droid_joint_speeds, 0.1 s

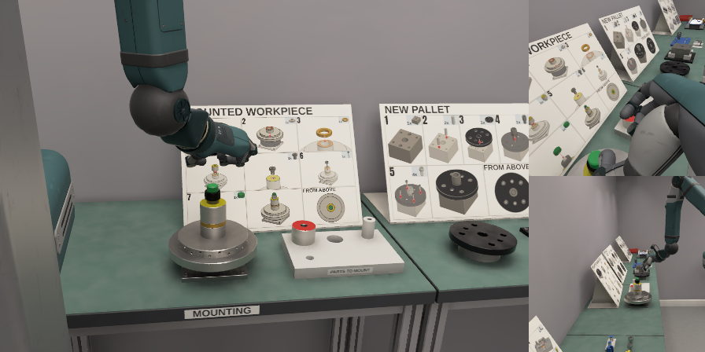R joints 44 36 140 -51 59, 431 -306 222, 70 4 -72, 5 -100 -1, 29, tips 16 16 107, 16 77 108, 6 43 73. Torso joints 827. Camera -328 -173 483, 90 -26 -35, -27 -96 3

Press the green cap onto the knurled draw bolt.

[0.09, -0.34, 0.16, 0.18, 0.01, 0.70, 0.000, 0.000, 0.000, 0.000, 0.000, 0.000, 0.000, 0.000, 0.000, -0.001]
